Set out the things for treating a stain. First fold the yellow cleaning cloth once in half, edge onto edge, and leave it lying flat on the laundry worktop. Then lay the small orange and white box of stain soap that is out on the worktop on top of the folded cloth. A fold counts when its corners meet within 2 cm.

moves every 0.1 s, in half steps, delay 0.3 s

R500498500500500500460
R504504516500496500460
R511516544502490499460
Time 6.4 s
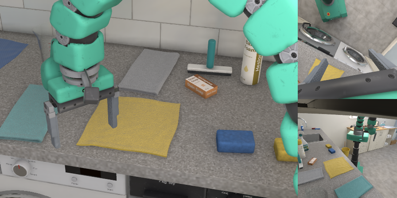C533 R469644442499600501415500447110e509544411

R518528570502480499460
R520534586504470500460
R525538595506464499500
R524542598505460497500
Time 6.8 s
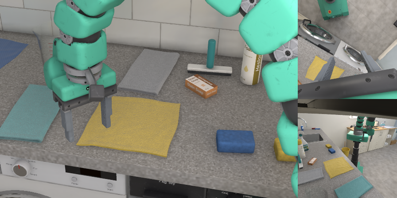C533 R471648451500600501420501440047e509547419

R524542598505456497500
R524548594507454496500
R522554590508456498500
R520560586508458498500
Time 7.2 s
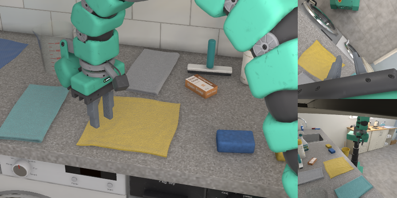C533 R476657473501600504442504419030e510557435

R519570576507462496500
R514576562505470497500
R510576545504480498500
R507568526504488500500
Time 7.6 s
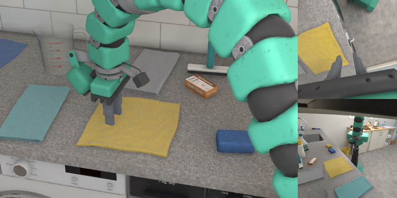C533 R480669490502600508467508406030e510567445

R505548509
R503518501
hold
hold
